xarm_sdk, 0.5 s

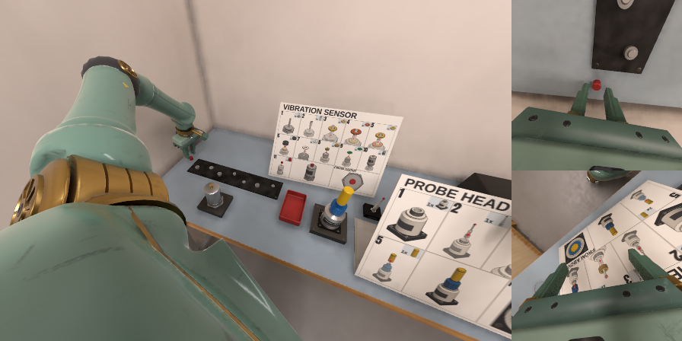R 547 -226 250, 0 0 -100, -5 100 0, 110. L 298 726 37, -6 16 -99, -94 -33 1, 28. Base. Head 48 45. Camera 111 61 544, 47 53 -71, 74 -67 0
right.set_servo_cartesian([547.5, -225.9, 249.7, -180.0, -0.1, -177.0])
right.set_gripper_position(850)
left.set_servo_cartesian([298.4, 726.3, 37.5, 179.7, 9.8, -70.7])
left.set_gripper_position(216)
base.move(0.0, 0.0, 0.0)
head.move(47.9, 44.9)

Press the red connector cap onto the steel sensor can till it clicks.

right.set_servo_cartesian([547.5, -226.1, 249.7, -180.0, 0.0, -177.0])
left.set_servo_cartesian([297.3, 728.1, 20.1, 179.9, 9.8, -70.7])
base.move(0.0, -0.1, 0.0)
